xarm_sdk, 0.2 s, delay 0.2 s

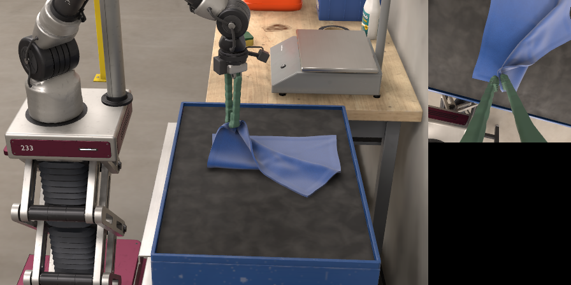R 219 489 1056, 0 0 -100, 87 50 0, 3. Camera 1754 523 1889, -86 -4 -51, -5 100 0
arm.set_servo_cartesian([218.6, 489.3, 1055.6, 179.7, 0.0, 119.8])
arm.set_gripper_position(29)

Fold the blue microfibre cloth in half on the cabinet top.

arm.set_servo_cartesian([184.4, 481.6, 1027.1, 179.7, -0.1, 133.8])
arm.set_gripper_position(12)
